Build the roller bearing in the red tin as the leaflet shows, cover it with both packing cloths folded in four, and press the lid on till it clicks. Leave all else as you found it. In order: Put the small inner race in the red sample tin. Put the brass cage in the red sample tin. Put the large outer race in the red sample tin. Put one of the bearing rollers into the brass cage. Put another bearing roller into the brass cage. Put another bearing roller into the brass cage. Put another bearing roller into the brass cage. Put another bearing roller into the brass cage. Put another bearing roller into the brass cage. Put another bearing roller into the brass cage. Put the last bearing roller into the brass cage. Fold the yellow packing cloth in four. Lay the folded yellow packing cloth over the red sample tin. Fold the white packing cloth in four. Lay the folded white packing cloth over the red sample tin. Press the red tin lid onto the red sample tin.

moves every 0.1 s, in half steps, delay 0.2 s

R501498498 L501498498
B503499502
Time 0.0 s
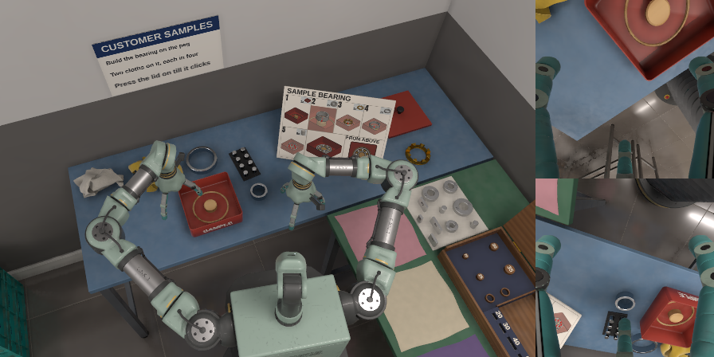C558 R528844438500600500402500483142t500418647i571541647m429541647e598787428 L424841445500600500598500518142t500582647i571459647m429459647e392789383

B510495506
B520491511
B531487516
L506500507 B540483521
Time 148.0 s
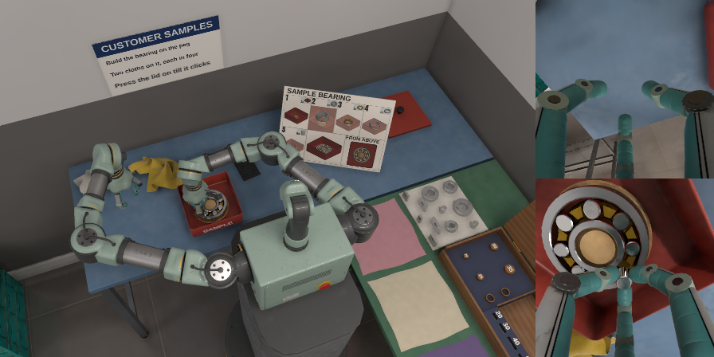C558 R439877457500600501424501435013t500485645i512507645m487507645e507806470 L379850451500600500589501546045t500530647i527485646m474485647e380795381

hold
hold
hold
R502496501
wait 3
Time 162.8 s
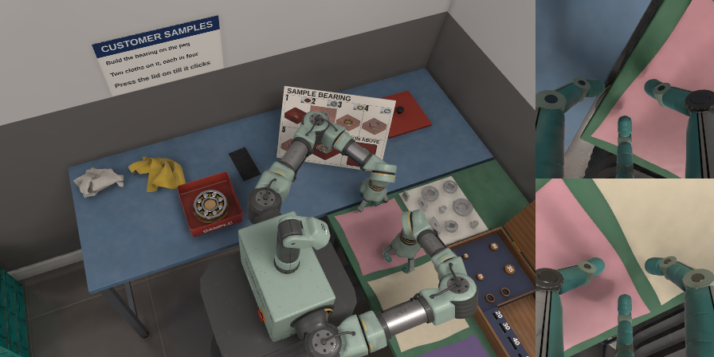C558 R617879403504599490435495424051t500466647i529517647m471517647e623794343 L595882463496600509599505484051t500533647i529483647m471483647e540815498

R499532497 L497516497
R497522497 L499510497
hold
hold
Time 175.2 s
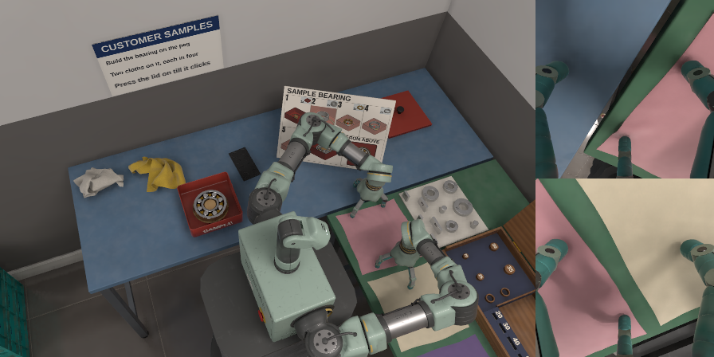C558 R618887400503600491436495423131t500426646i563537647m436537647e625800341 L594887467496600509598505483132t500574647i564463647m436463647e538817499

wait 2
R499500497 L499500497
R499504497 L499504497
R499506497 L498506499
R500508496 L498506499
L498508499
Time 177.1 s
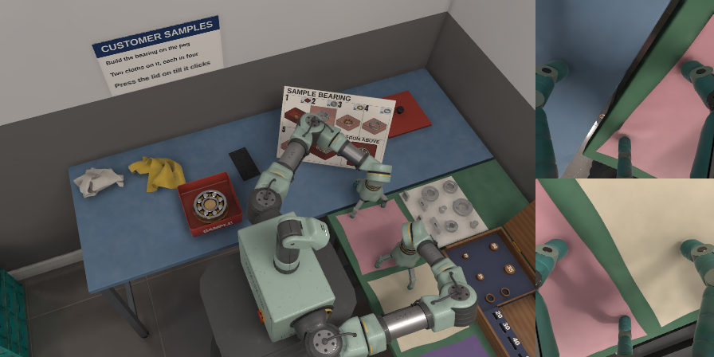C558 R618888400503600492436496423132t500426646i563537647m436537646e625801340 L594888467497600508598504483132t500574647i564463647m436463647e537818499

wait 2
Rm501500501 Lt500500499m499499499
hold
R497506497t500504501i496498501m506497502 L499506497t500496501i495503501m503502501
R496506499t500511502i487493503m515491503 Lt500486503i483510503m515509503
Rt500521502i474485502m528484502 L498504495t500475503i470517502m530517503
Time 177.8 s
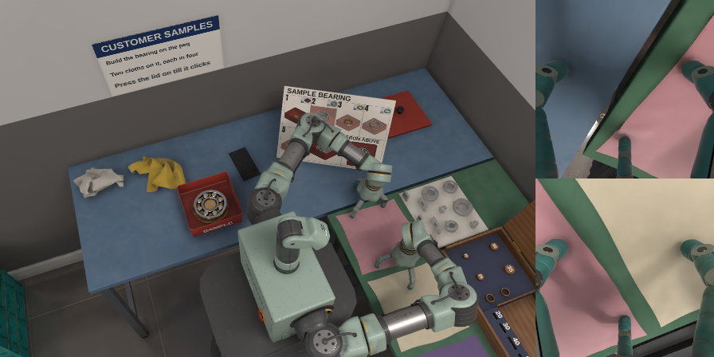C558 R618888400503600492436496423131t500426647i563536647m436537646e625801340 L594888467496600508598505483131t500574646i563464647m436463647e538818499

R498506499t500533501i462478497m542475498 L498506495t500464500i459524496m544526498
R501506498t500534499i465479494m543474495 Lt500467498i467519493m542525495
R503508497t500530494i475485490m538478490 L500508500t500473494i478512491m535521490
R501508498t500516496i491495495m518490493 L504506501t500490496i494503495m522512492
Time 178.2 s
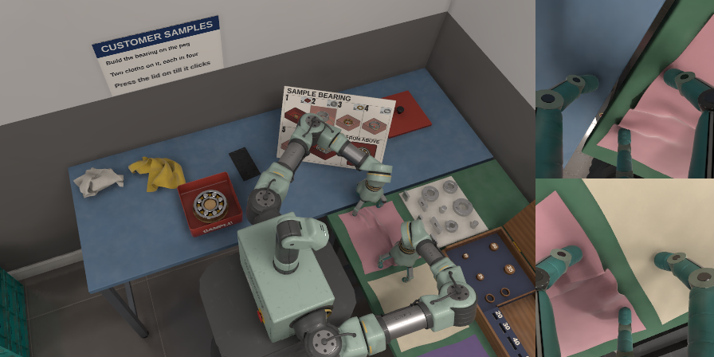C558 R617887401503600493437496423063t500451648i527516647m466519647e625801341 L594887465496600508598505483061t500542647i524486646m461478649e538818499

R496504499t500497499i513507502m490506502 L502500494t500509501i514492503m492495501
Rt500485502i526515505m474515506 Lt500519503i526485506m476486505
R492498499498500499500t500474502i533519504m466520505 L499496491t500528503i533481505m467481505
Rt500495502i509506502m490506502 Lt500506501i509495501m490494501
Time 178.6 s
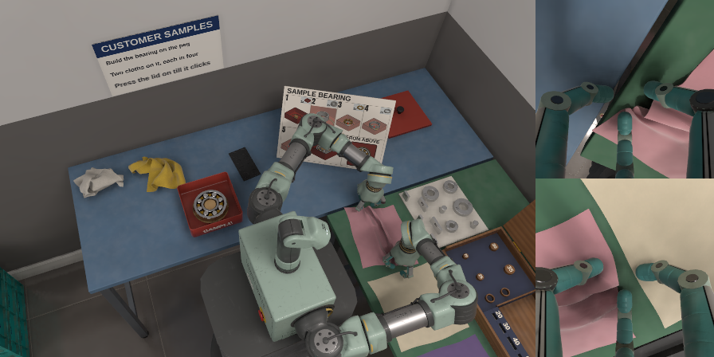C558 R618888401503600492436496423054t500461645i529516645m472516645e625801342 L594888466496600509598505483054t500538645i529483645m472484645e538818499

R497502503t500495500i506504500m488507500 L500502494t500505500i506497499m487493500
R497504503t500497500i503502500m487506500 L500502494t500502500i503498499m485493500
Rt500494500m485506500 L498502493t500507500i506497500m482492500
R495504502t500497500i502501500m488505501 L498502493t500504500i502499500m486494500
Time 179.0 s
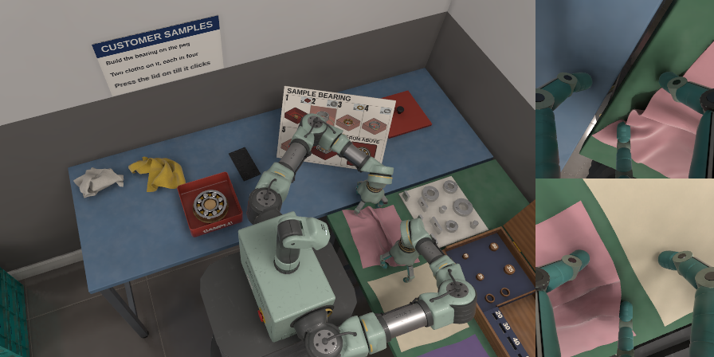C558 R618888401504600491436496423084t500448647i544526647m459525646e625801342 L595888465496600509598505483083t500551647i544475647m460476646e539818498

R495504502m490504500 L498502493t500500499m487495500
Rt500503500i496498500m503497501 L498504493t500496500i496502500m502503501
R493504502t500513499i484490498m516489498 L498504493t500487499i484509498m516511498
R493506502t500522497i473484494m527482494 L498504493t500479497i474515494m527518494
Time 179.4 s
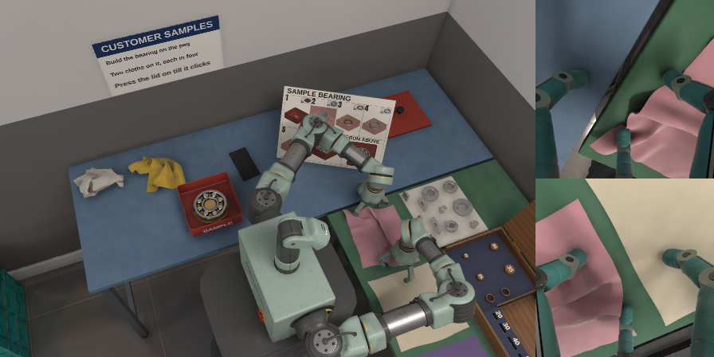C558 R618888402503600491436495423089t500446647i546527647m456527646e624801343 L595888465496600509598505483090t500554646i546474647m456473646e540818498

Rt500523496i475485493m528482492 Lt500479497i477513495m526517494
Rt500517497i485492496m516490496 Lt500504501i509495502m490494502
R497500497t500510499i496498500m505497500 Lt500516503i519489504m479488505
R499496497500500500500t500506500i500500502m500499503 L499496497t500521503i519489503m479488504
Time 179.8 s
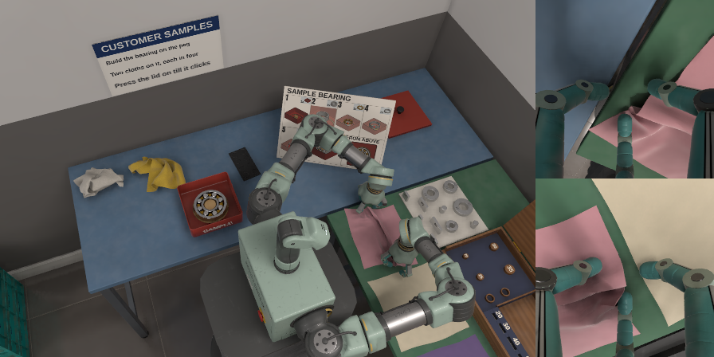C558 R617889403504600491436496423033t500468644i519511641m483510640e624802344 L595888464496600509598505483044t500535644i525486643m477487643e540819498

Rt500505501i499500502m501499502 Lt500518501m485492501
Rt500504500i497498500m503498500 Lt500513500m488493501
Rt500505500i496498500m504498500 Lm489494501
Rt500505499i496497499m505498499 Lt500503500m489495501
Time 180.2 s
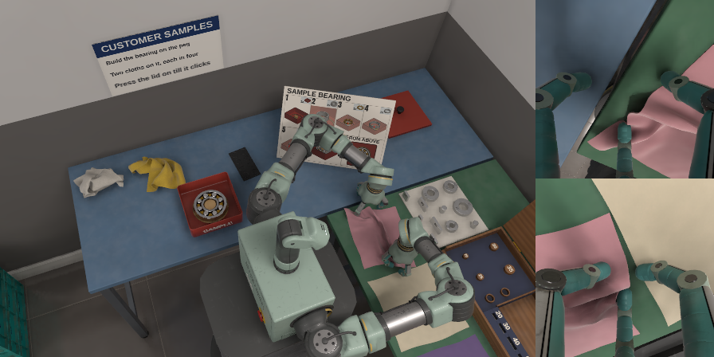C558 R617889403504600491436496423026t500475644i518511643m485509643e624802344 L595888464497600509598505483085t500556647i543475647m461477646e540818498

Rt500502500i499499501m501500501 Lt500498500i496502500m501501501
Rt500500501i501501502m499501502 Lt500490500i490506499m509506499
Rt500498501i503502502m497501502 Lt500484499i484510497m516510497
Rt500498502i503502502m497501502 Lt500485499i486508498m515510497
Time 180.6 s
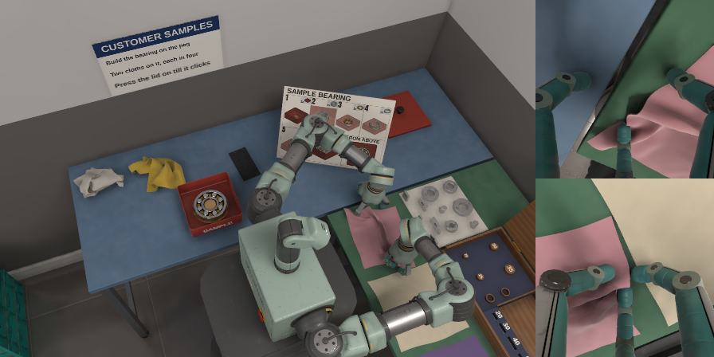C558 R617889403504600491436496423020t500479644i516509643m488508643e624801344 L595888464496600509598505483086t500558647i542476646m461476646e540818498

Rt500499501 Lt500498500i509495501m489494501
Rt500499501i502501501m498501501
Rm499501501 Lt500506501
Lm489494501
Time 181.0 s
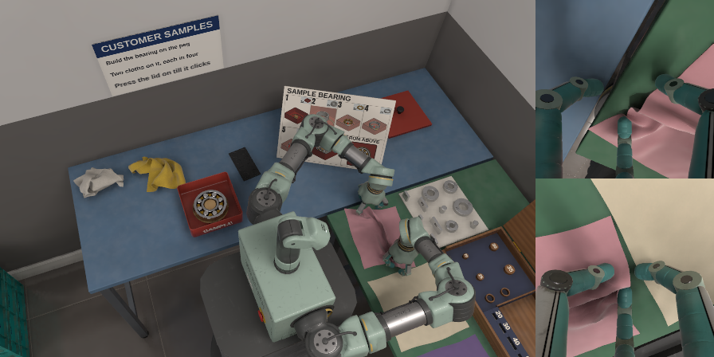C558 R617888403504600491436496423025t500478645i519511645m484509645e624801344 L595888464497600509598505483072t500547646i538478646m466480646e540818498

Rt500498501m499501501 Lt500504500m490495501
Lt500504500m490495501
Lm490495501
L497502497m490495501
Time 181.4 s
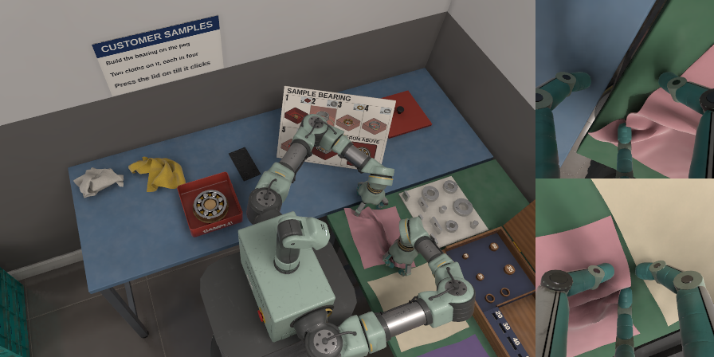C558 R617888403504600491436496423026t500478645i519511646m484509646e624801344 L595888464497600509598505483082t500551647i543475646m460477646e540818498

Lm489494501
Ri501501500 Lt500499500m488494501
Ri501501501 Lt500498500
Lm487494501
Lm487494500
R499498497 L495500496m487493500
R499494497 L495494496m487494500
R499488497 L495482496m488494500
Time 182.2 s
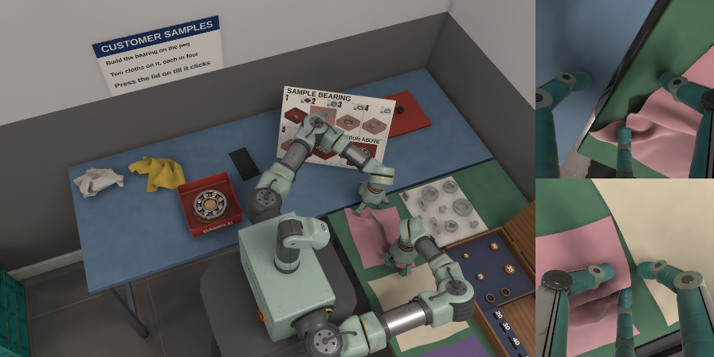C558 R617888403504600491436496423027t500478645i520512647m484510646e624801344 L596888464496600509598505483083t500551647i543475646m459476647e540818498

R499482497 L497470497m492496500
R497476497 L502456494m501501500
R497470497 L507446492t500498500i499500500m500499500
R498462499t500495501i504502500m492505501 L512450490498510499500m508504500
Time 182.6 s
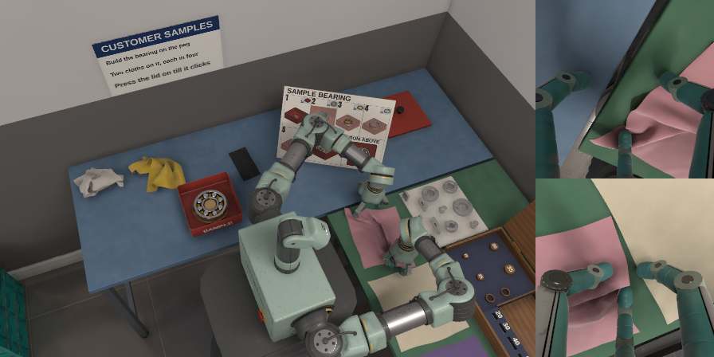C558 R617887403504600491436496423028t500476646i520512647m483510646e624800343 L595885464496600509598505483093t500551647i543475646m446469647e540816498

R500456500t500494501 L518462487498522499500i498501500m502501500
R503458503502494501500t500499500i501500500m496502500 L522478487497534501500t500490499i486508498m513508500
R506466507502488501500t500501500i501500500m498501500 L525488486497540501500t500496500i496502500m503502500
R509476510504480501500t500501500 L527494484496542500500t500498500m509505500
